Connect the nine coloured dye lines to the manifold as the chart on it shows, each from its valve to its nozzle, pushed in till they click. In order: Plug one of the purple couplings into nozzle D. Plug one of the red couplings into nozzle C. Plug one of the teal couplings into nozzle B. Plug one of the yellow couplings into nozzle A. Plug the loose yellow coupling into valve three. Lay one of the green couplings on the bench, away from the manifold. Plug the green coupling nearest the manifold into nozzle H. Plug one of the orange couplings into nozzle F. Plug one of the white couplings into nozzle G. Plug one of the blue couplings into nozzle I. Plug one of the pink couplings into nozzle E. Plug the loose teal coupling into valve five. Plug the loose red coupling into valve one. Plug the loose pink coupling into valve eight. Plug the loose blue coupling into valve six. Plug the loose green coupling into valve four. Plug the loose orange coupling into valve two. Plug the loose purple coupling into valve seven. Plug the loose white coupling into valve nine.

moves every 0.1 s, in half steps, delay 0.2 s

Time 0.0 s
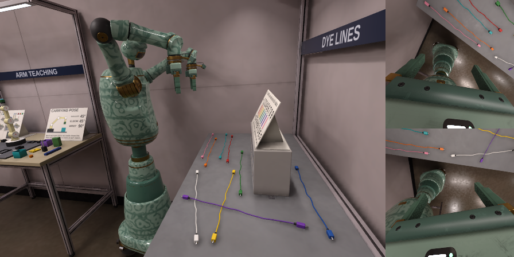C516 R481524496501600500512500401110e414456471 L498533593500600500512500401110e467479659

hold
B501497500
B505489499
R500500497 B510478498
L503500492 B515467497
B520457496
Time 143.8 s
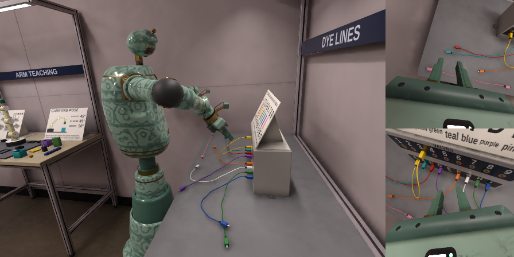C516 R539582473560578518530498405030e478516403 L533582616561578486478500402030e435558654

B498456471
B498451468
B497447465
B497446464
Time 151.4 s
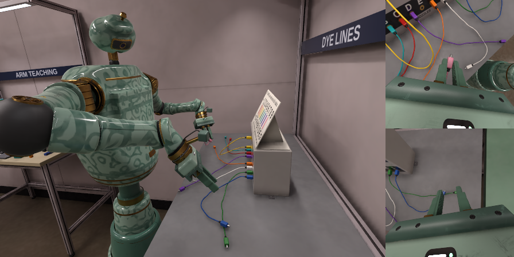C516 R511582379563578500502499400030e432516327 L523596517531579447414500449013e444560584

L564498451500460497500e557548447
L561510451501460498500e549554434
L555528453500460500500e536560422
L546546455500462500500
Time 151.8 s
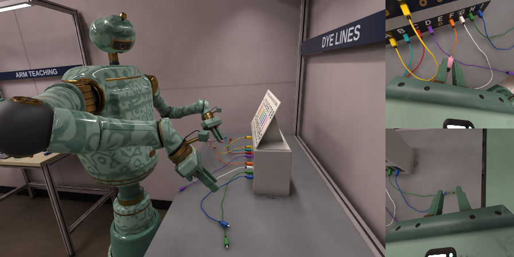C516 R511582379563578500502499400030e432516327 L536596506545579458432500426013e456570573

L542556457501462498500
L542558457501460498500
L551558458501460498500
L558556463501464498500
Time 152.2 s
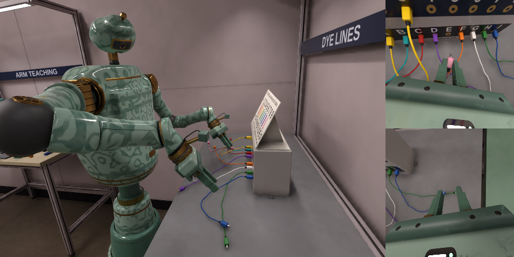C516 R511582379563578500502499400030e432516327 L546607497555579472456500410013e460582555

L554542475501472498500
L541526486502482501500
L522514494502492501500
hold
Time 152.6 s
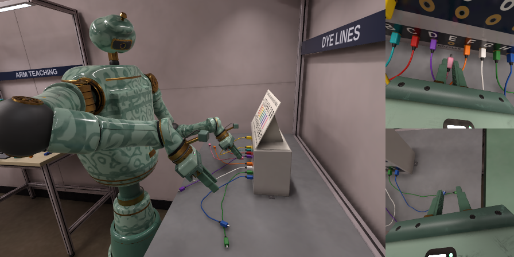C516 R511582379563578500502499400030e432516327 L556615492560578484474500403013e465586540

hold
hold
hold
hold
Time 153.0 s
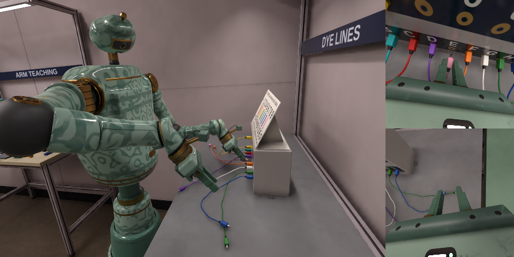C516 R511582379563578500502499400030e432516327 L558616491560579485476500403013e466586539

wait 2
L503500500
L506500499
L510498500
L510498500
L510498500
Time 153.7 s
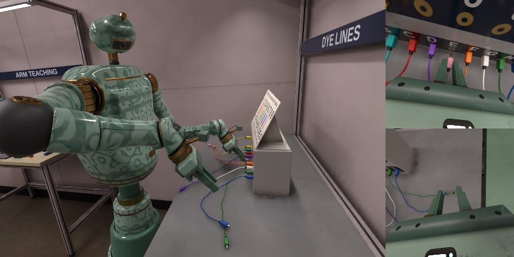C516 R511582379563578500502499400030e432516327 L559616491560579486476500403013e467586538

L510498497
L510498497
L510500497
L511500498
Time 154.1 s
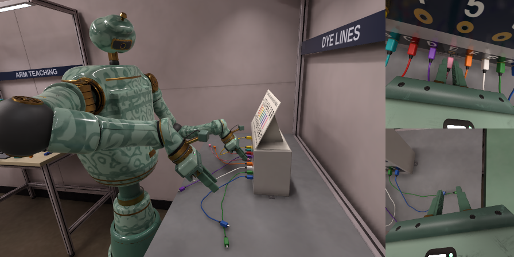C516 R511582379563578500502499400030e432516327 L561616491560579485476500403013e469585537

L511498498
L512498497
L515500496
L518500496
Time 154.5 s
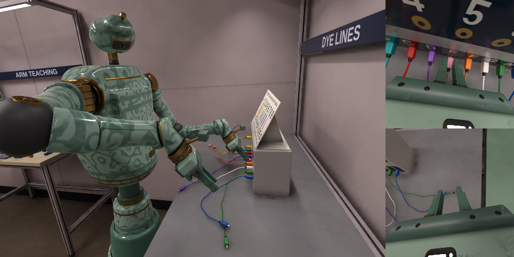C516 R511582379563578500502499400030e432516327 L563616491559579486476501403013e470585536

L520500497
L518500496
L503500500
hold
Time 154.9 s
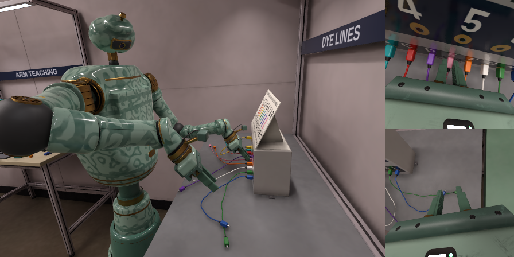C516 R511582379563578500502499400030e432516327 L564616490559580486476501403013e472584536

hold
hold
hold
hold
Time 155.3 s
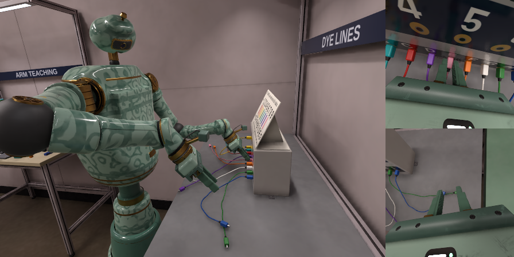C516 R511582379563578500502499400030e432516327 L564616490559579486476501403013e471584536

L500500500500500500500
hold
hold
hold
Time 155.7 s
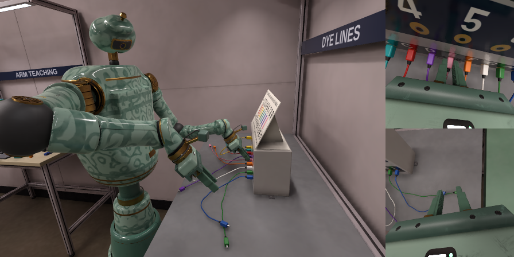C516 R511582379563578500502499400030e432516327 L564616490559579486476501403013e471584536

L500500500500500500517
hold
hold
hold
L497494500
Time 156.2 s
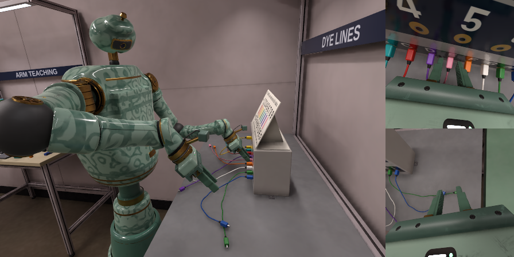C516 R511582379563578500502499400030e432516327 L564616490559579486476501403030e471584536

L486472505498500499500
L472448511498498499500
L459426522500494500500
L452412534500492500500
